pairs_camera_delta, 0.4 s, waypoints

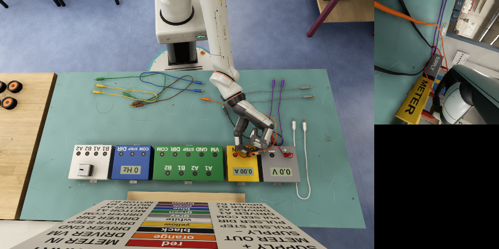R 227 110 691, -15 99 4, 98 15 -10, 0, tips 24 54 156, 26 79 158, 9 62 94, -14 59 84, -30 57 76. Base. Camera 774, -5 -32 -95

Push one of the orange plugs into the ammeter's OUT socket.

position x=+0 y=+1 z=+1 rotation rx=+0.4 ry=+0.1 rz=-0.1 thumb thumb_x=+0 thumb_y=-3 thumb_z=-1 index index_x=+0 index_y=+4 index_z=-2 middle middle_x=+0 middle_y=-1 middle_z=+9 ring ring_x=+0 ring_y=-1 ring_z=+3 little little_x=+0 little_y=+0 little_z=+5 | base forward=+0 left=-1 turn_left=+0.0
